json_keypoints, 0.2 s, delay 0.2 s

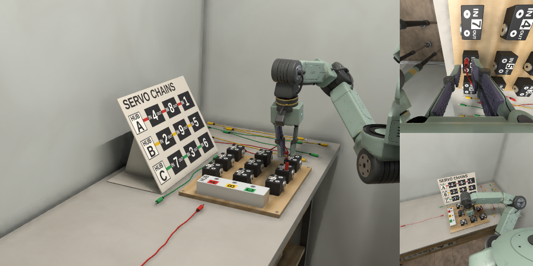R 492 71 120, -5 -15 -99, 100 -1 -5, 22. Base. Camera 175 1448 604, 38 -87 -30, -91 -41 3
{"arm": {"points": [498.7, 89.3, 238.1, 471.5, 71.4, 120.7, 513.1, 70.9, 118.5]}, "base": [0.0, 0.0, 0.000]}

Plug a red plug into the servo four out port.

{"arm": {"points": [501.0, 75.4, 272.7, 476.7, 70.0, 153.5, 518.0, 64.3, 152.6]}, "base": [-0.1, -0.1, 0.000]}
